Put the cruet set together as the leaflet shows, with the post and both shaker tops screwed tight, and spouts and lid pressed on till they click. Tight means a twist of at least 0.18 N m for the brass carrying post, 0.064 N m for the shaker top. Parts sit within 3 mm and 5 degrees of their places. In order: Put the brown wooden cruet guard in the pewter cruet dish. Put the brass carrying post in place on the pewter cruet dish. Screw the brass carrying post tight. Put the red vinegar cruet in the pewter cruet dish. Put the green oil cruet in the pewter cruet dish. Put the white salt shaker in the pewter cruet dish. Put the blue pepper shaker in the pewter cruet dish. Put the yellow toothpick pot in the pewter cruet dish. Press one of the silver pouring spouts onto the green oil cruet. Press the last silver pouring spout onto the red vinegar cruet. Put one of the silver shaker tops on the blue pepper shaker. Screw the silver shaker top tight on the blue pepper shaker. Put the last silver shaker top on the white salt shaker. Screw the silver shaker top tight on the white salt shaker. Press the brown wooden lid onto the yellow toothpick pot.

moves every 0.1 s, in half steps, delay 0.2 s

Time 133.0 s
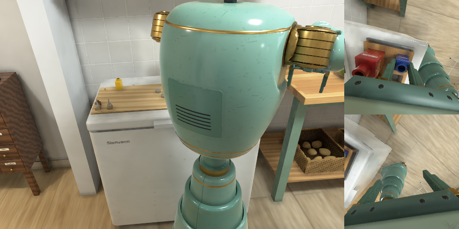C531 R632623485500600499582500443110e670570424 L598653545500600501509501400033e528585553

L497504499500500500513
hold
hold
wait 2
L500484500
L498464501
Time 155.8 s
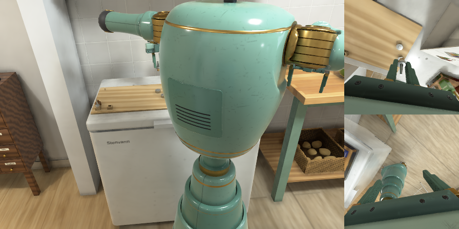C531 R632623486500600499582499443110e670570424 L482630583502599484596502526021e435558538

L634496488502496499500
L630498476501496497500e577494552
L627498466501496497500
L627498457502496499500
L626498451500496500500
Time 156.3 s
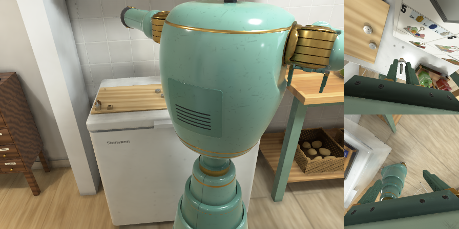C531 R632623486500600499582499443110e670570424 L518630582503599484595502530021e456558555

L619496443499496498500
L608496438501496497500
L583502442501496497500
L557508454
L534512470
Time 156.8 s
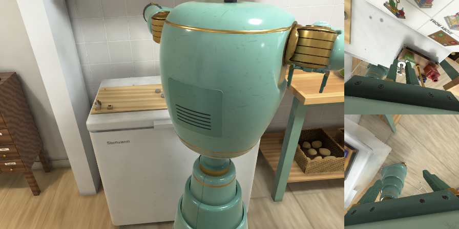C531 R632623486500600499582499443110e670570424 L552629568503599485594502534021e480558565

L518512486
L505508497
hold
L498500501
hold
